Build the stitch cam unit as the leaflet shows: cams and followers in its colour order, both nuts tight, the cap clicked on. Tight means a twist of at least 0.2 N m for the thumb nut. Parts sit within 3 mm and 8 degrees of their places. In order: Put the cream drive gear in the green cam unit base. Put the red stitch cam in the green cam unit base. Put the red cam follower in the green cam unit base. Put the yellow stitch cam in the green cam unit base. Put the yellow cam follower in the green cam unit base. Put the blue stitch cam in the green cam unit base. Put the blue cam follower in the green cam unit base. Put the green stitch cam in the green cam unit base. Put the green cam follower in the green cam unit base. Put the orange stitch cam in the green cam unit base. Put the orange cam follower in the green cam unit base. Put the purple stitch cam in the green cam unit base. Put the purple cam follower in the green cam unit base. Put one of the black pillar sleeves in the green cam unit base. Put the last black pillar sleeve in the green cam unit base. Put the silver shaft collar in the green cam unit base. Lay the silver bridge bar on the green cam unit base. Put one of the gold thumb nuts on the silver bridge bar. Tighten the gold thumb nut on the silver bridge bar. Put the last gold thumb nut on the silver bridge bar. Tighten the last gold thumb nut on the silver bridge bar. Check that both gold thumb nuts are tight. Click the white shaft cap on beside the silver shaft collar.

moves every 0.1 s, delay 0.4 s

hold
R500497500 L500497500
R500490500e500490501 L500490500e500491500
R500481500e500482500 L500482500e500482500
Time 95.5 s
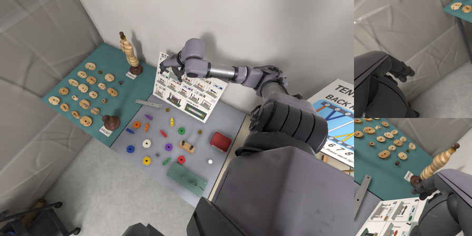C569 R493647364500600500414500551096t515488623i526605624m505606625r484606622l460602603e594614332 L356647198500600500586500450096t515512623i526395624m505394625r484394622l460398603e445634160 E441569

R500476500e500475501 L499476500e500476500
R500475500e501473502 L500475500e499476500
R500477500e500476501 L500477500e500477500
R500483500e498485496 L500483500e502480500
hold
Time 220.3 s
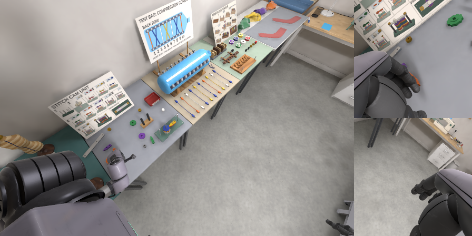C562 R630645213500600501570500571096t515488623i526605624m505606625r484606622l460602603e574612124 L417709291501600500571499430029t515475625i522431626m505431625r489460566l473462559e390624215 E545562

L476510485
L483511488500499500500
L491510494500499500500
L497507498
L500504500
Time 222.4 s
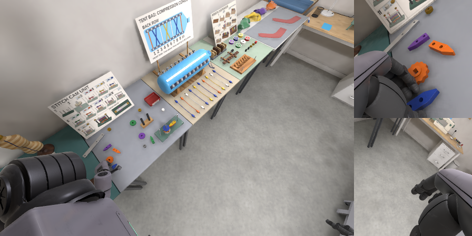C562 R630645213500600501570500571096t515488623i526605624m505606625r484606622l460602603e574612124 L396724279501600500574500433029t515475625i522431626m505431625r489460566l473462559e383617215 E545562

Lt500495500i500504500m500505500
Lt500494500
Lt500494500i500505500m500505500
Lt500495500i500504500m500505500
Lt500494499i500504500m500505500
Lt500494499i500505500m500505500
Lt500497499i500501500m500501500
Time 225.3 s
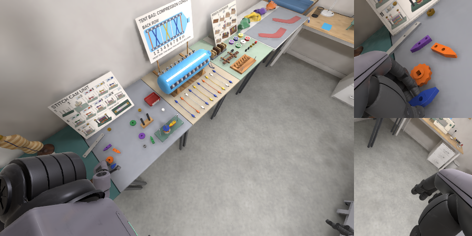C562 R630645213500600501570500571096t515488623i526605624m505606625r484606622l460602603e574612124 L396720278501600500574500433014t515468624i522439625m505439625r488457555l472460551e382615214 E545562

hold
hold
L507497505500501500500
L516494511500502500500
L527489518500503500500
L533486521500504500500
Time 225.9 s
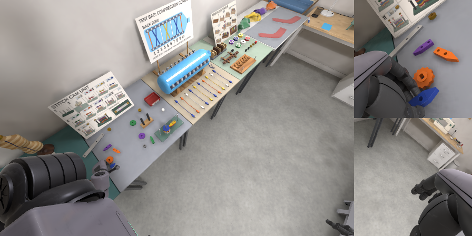C562 R630645213500600501570500571096t515488623i526605624m505606625r484606622l460602603e574612124 L396717278501600500574500433014t515468624i522439625m505439625r488457555l472460551e380613214 E545562

L537485523500504500500
L537486522500504500500
L538485524500506500500
L538484525500508500500
L538484525500511500500
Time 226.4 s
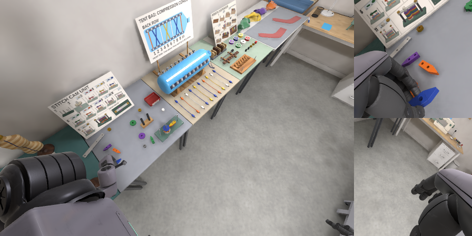C562 R630645213500600501570500571096t515488623i526605624m505606625r484606622l460602603e574612124 L407713286501600500571500430014t515468624i522439625m505439625r488457555l472460551e384618214 E545562

L539483524500513500500
L539482523500514500500
L538482523500514500500
L539482524500514499500
L537483522500514499500
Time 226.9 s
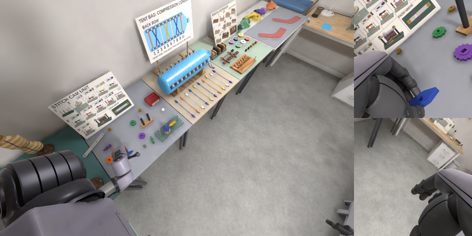C562 R630645213500600501570500571096t515488623i526605624m505606625r484606622l460602603e574612124 L427705298501600500560500420014t515468624i522439625m505439625r488457555l472460551e394628216 E545562

L532483521500515500500
L528485520500516500500
L522489518500518500500
L517493516501519500500
L515494516501519499500
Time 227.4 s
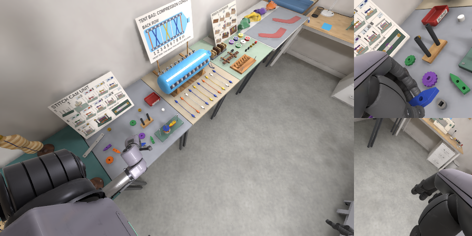C562 R630645213500600501570500571096t515488623i526605624m505606625r484606622l460602603e574612124 L446696310501600499539499408014t515468624i522439625m505439625r488457555l472460551e405638221 E545562

L514495515500518499500
L515494515500519500500
L515495515500519500500
L515494515500519500500
L515494514500519499500
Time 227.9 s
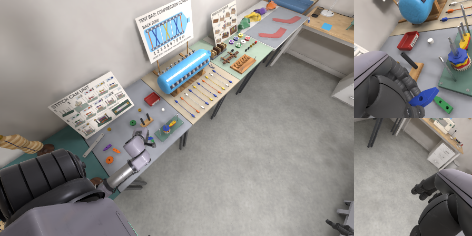C562 R630645213500600501570500571096t515488623i526605624m505606625r484606622l460602603e574612124 L456691319501600500508500400014t515468624i522439625m505439625r488457555l472460551e407642230 E545562

L515494514500519499500
L515494515500519500500
L513495514500519500500
L511497513500519500500
L508499511500519500500
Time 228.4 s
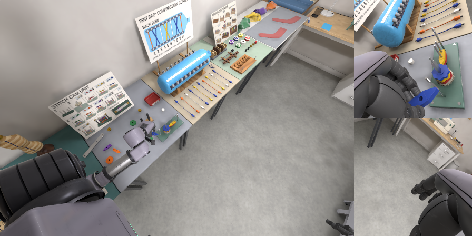C562 R630645213500600501570500571096t515488623i526605624m505606625r484606622l460602603e574612124 L465688327500600500471500404014t515468624i522439625m505439625r488457555l472460551e401643244 E545562

L507500511500519499500
L507500511500519499500
L506500511500519500500
L507500510500519500500
L506500510500519499500
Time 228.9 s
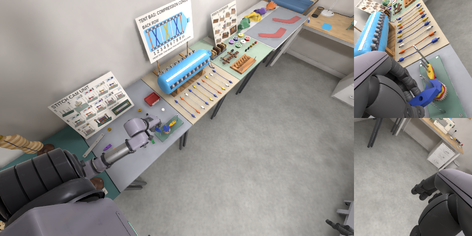C562 R630645213500600501570500571096t515488623i526605624m505606625r484606622l460602603e574612124 L470687334500600500440500420014t515468624i522439625m505439625r488457555l472460551e395639259 E545562

L507499510499519499500
L506500511499519500500
L507500510500519500500
L507501509500519500500
L508500510500519500500
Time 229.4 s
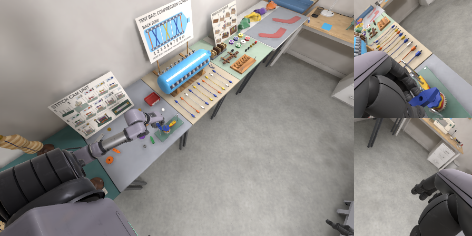C562 R630646213500600501570500571096t515488623i526605624m505606625r484606622l460602603e574612124 L473687339500600500417500444014t515468624i522439625m505439625r488457555l472460551e391634273 E545562

L507500511500519500500
L507500510500519500500
L507500509500519500500
L508500510500519500500
L508500510500519500500
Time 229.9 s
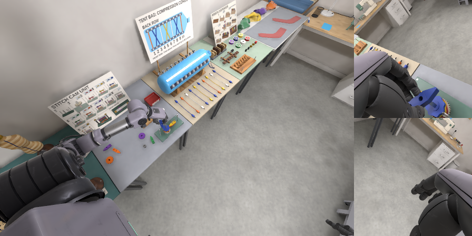C562 R630645213500600500570500571096t515488623i526605624m505606625r484606622l460602603e574612124 L477687344499600500403499475014t515468624i522439625m505439625r488457555l472460551e395632285 E545562

L509500509499519500500
L509500509499519500500
L509500510500519500500
L508500510500519500500t502489497i499507498m500507497
L508500510500519500500
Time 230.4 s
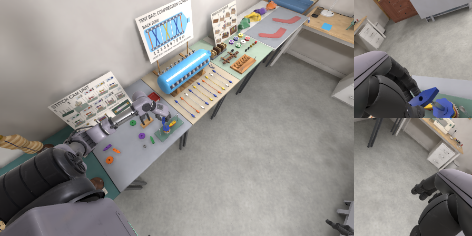C562 R630646213500600500570500571096t515488623i526605624m505606625r484606622l460602603e574612124 L481687349499600500400499509014t515468624i522439625m505439625r488457555l472460551e404634293 E545562

L509499511500519500500
L509500510500519501500
L509501508500519501500
L512503505500518500500
L516506503500518500500
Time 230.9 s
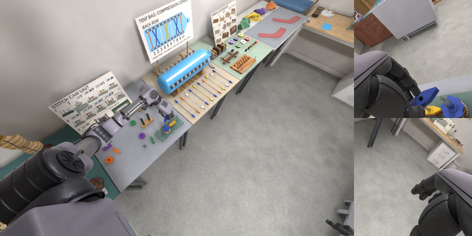C562 R630645213500600500570500571096t515488623i526605624m505606625r484606622l460602603e574612124 L485687354500600500408500539013t516468624i522439625m505440625r488457555l472460551e417635299 E545562

L516509501500516501500
L514511500500513501500
L507514499501507501500
L503516500
L500515500
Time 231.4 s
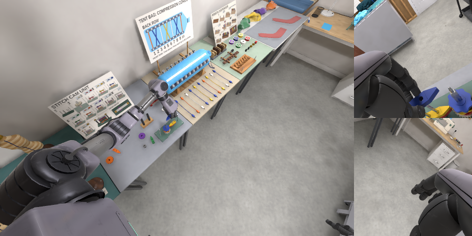C562 R630646213500600500570500571096t515488623i526605624m505606625r484606622l460602603e574612124 L491689357500600500425500567013t516468624i522439625m505440625r488457555l472460551e435635305 E545562

L500510500500500500500
L500505499
L500502500
Lt500489497m500505497
hold
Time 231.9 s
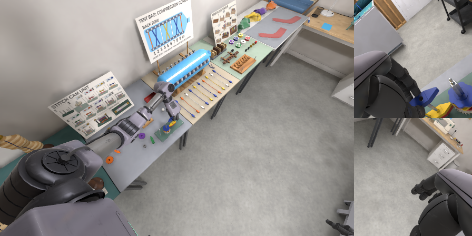C562 R630645213500600501570500571096t515488623i526605624m505606625r484606622l460602603e574612124 L494696357499600500432499573013t516468624i522439625m505440625r488457555l472460551e446635306 E545562

hold
L500501501499501500500
L501501501498502499500
L502502502498503499500
L501503501
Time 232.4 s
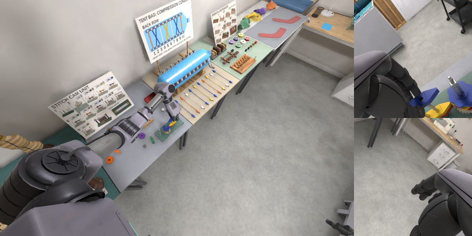C562 R630645213500600501570500571096t515488623i526605624m505606625r484606622l460602603e574612124 L494697357499600500432499573013t515468624i522440625m505440624r488457555l472460551e447635306 E545562

L500504501499501500500
L500504500
L501505500
L501506499
L500507499
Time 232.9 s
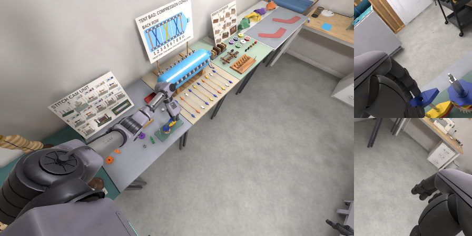C562 R630646213500600500570500571096t515488623i526605624m505606625r484606622l460602603e574612124 L494698357500600498434502575013t515468624i522440625m505440624r488457555l472460551e450633308 E545562

L500506500
L500507500
L500508500
L500509500
L500508500
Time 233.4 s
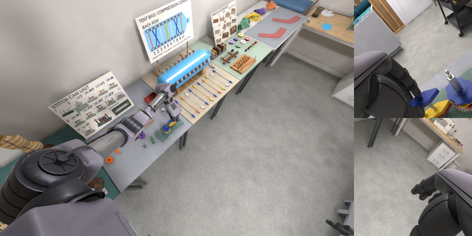C562 R630645213500600501570500571096t515488623i526605624m505606625r484606622l460602603e574612124 L494701357500600497434502575013t515468624i522440625m505440624r488457555l472460551e451633308 E545562

hold
hold
L500500500
Lm500505499
Lt501491498i500505498m500503499
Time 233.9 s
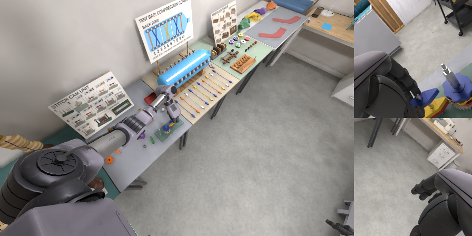C562 R630645213500600501570500571096t515488623i526605624m505606625r484606622l460602603e574612124 L495705357500600497434502575013t515468624i522440625m505440624r488457555l472460551e453632309 E545562

Lt500497499i500502499m500501499
Lt500501500i500499500m500500499
Lm500499500
Li500499500m500499500
Lt500501500i500499500m500499500
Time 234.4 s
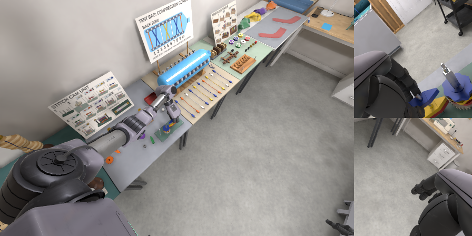C562 R630645213500600501570500571096t515488623i526605624m505606625r484606622l460602603e574612124 L495705357500600497434502575014t515469625i522440625m505440625r488457555l472460551e454632309 E545562

Lt500503500i500497500m500497500
Lt500506499i501494500m500494500r500501503l500501502
Lt500504500r500501505l500501504
Lm500496501r500501506l500501504
Lr500501506l500501505
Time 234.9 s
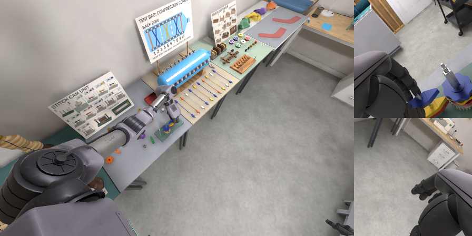C562 R630645213500600501570500571096t515488623i526605624m505606625r484606622l460602603e574612124 L495705357500600497434502575018t515471625i522438625m505438624r488457555l472460551e454632309 E545562

Lr500501505l500501504
Lr500501504l500501504
hold
hold
L500496500
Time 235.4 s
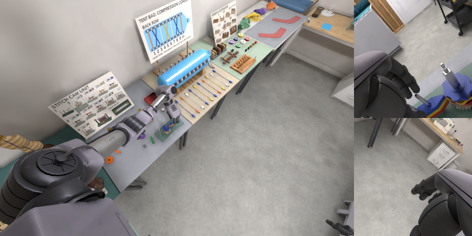C562 R630645213500600501570500571096t515488623i526605624m505606625r484606622l460602603e574612124 L495705357500600497434502575028t515475625i522432625m505432625r489459564l473462557e454632309 E545562

L501491500i500499500m500499500
L501485500
L501479500t500501500i500499500
L500474501
L500472500i500499500m500499500
L498475499500499500500t500501500i500499500
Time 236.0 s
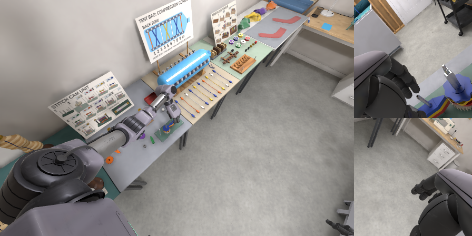C562 R630645213500600501570500571096t515488623i526605624m505606625r484606622l460602603e574612124 L495703357500600497434502575029t515475625i522432625m505431625r489460566l473462560e452633308 E545562

L494480496500498500500i500499500m500499500
L488489494500495500500t500502500i500498500m500498500
L483496491499493500500m500499500
L479500489499492500500t500503500i500497500m500497500
L477501487500492500500t500501500i500499500m500499500
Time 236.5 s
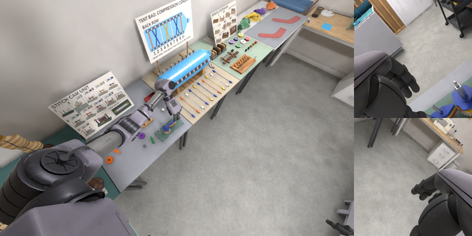C562 R630645213500600501570500571096t515488623i526605624m505606625r484606622l460602603e574612124 L494690357500600498433501575031t515476625i523430625m505430625r489460566l473462560e444634307 E545562

L476501487500492500500t500503500i500497500m500497500
L475502486500491500500t500501500i500499500m500499500
L476501486500491500500t500504500i500496500m500496500
L475501485500491500500t501501500i500499500m500499500
L476501486500491500500t501504500i500496500m500496500
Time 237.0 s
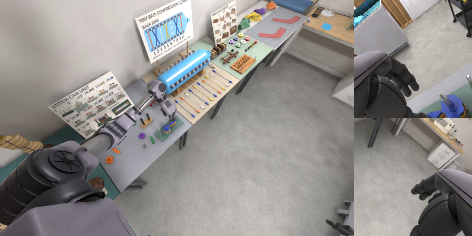C562 R630645213500600501570500571096t515488623i526605624m505606625r484606622l460602603e574612124 L486688352500600498426501567036t515479625i523427625m505427625r489460566l473462560e430636303 E545562

L477501488501491500500t500501500i500499500m500499500
L478501488501492500500t500504500i500496500m500496500
L477500488500492500500t500501500i500499500m500499500
L479500488500493499500t500504500i500496500m500496500
L479500488500493500500t500501500i500499500m500499500
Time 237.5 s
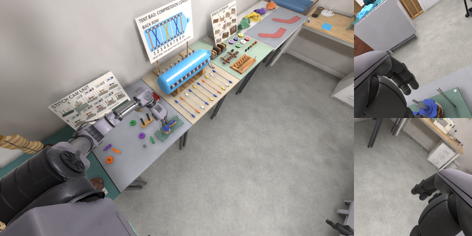C562 R630645213500600501570500571096t515488623i526605624m505606625r484606622l460602603e574612124 L474688345499600499416500554043t515482625i523424625m505424626r489460566l473462560e406631298 E545562

L481501488500493500500t500504500i500497500m500497500
L482502490500492500500t500501500i500499500m500499500
L479504494500492500500t500503500i500497500m500498500
L474507498500491500500i500498500
L468512503500490500500
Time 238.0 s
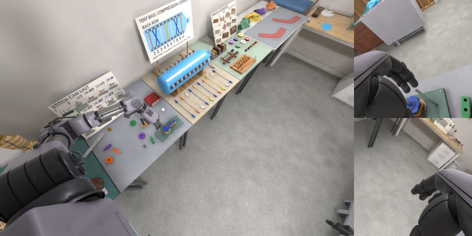C562 R630646213500600501570500571096t515488623i526605624m505606625r484606622l460602603e574612124 L462689339499600500409499542051t515486625i524420625m505420626r489460566l473462560e387618297 E545562

L463517506500488500500m500499500
L460519507500487499500
L460519506500487500500
L459519506500487500500
L461518507500487500500
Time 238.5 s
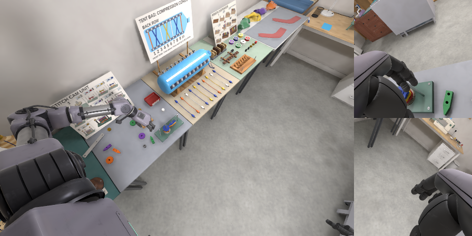C562 R630645213500600501570500571096t515488623i526605624m505606625r484606622l460602603e574612124 L450692336499600500404499528056t515489625i524417625m505418626r489460566l473462560e377600300 E545562

L465517513500486500500
L470516520500485500500
L475514524500485500500
L476513526500486501500
L480513526500486501500
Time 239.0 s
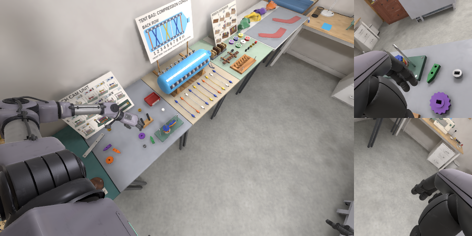C562 R630645213500600501570500571096t515488623i526605624m505606625r484606622l460602603e574612124 L430701340500600500400500505057t515489625i524417625m505417626r489460566l473462560e375591302 E545562

L485513526500486500500
L494513524500487500500
L502512521501490501500
L507513515501493501500
L506514510501495500500
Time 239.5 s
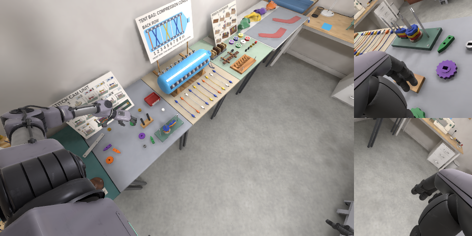C562 R630645213500600501570500571096t515488623i526605624m505606625r484606622l460602603e574612124 L417709351500600499402499479057t515489625i524417625m505417626r489460566l473462560e376600298 E545562

L504513505
L502510502
hold
hold
L500500500
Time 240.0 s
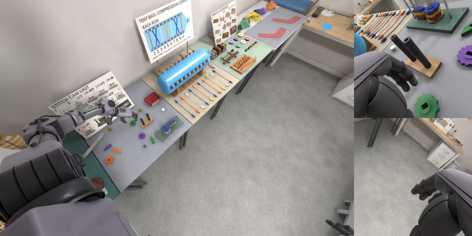C562 R630645213500600500570500571096t515488623i526605624m505606625r484606622l460602603e574612124 L417716361500600499407500463057t515489625i524417625m505417626r489460566l473462560e382613295 E545562

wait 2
L500502500
L500505499
L500507500
L500508500
L500509501
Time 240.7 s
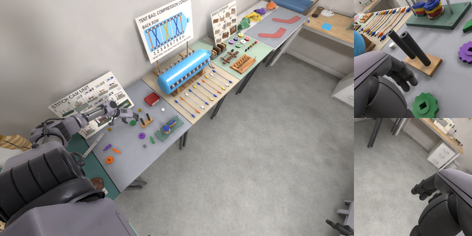C562 R630645213500600501570500571096t515488623i526605624m505606625r484606622l460602603e574612124 L417718361500600499407500462057t515489625i524417625m505417626r489460566l473462560e385617295 E545562

L500510500
L500508501
L500505500
hold
L500501500
